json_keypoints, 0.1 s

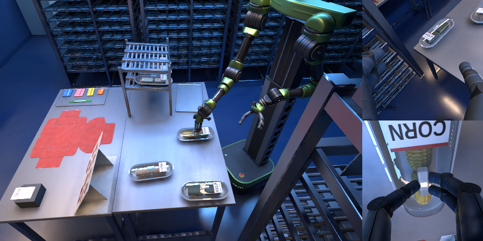R 579 -60 82, 23 4 -97, 31 94 11, 10, tips 0 -12 144, 12 15 146, -12 16 145. L 381 248 324, 73 46 -51, 32 -88 -34, 116, tips 0 68 146, 12 -66 147, -12 -66 147. Base. Camera 1182 935 1289, -31 -65 -69, -90 43 0
{"right": {"points": [552.1, -64.2, 199.0, 574.4, -73.9, 80.5, 583.8, -45.5, 83.8], "thumb": [0.0, -11.8, 144.1], "index": [11.5, 15.3, 145.8], "middle": [-11.5, 15.6, 145.4]}, "left": {"points": [293.3, 193.2, 384.3, 402.6, 187.7, 300.2, 359.3, 308.5, 346.9], "thumb": [0.0, 67.6, 145.9], "index": [11.5, -65.7, 146.6], "middle": [-11.5, -66.3, 147.0]}, "base": [0.0, 0.0, 0.000]}

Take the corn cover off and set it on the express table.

{"right": {"points": [552.2, -63.5, 201.1, 576.2, -68.2, 83.2, 582.5, -49.3, 85.5], "thumb": [0.0, 14.2, 129.1], "index": [11.5, -7.7, 135.8], "middle": [-11.5, -6.4, 136.4]}, "left": {"points": [293.2, 193.3, 384.3, 402.6, 187.9, 300.3, 359.3, 308.5, 346.9], "thumb": [0.0, 67.0, 145.9], "index": [11.5, -65.7, 146.4], "middle": [-11.5, -66.3, 147.1]}}
